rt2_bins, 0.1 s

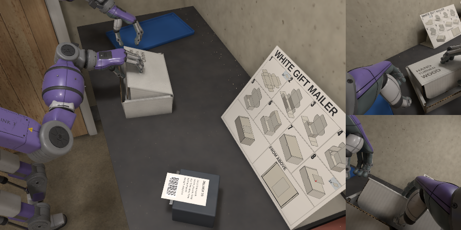R 542 71 933, 53 4 -85, 84 -16 52, 56, tips 15 11 125, 21 82 125, 3 84 126, -13 82 122. L 577 227 940, -5 -29 -96, -98 19 0, 42, tips 15 -19 124, 21 -76 126, 4 -75 125, -13 -76 121. Base. Camera 391 -768 1615, 23 64 -74, 94 -35 0

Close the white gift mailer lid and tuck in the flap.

0 126 129 127 130 138 129 149 128 129 128 128 128 128 128 128 128 129 129 128 131 141 134 128 128 128 145 128 128 128 128 128 128 128 128 128 128 128 128 128 128 128
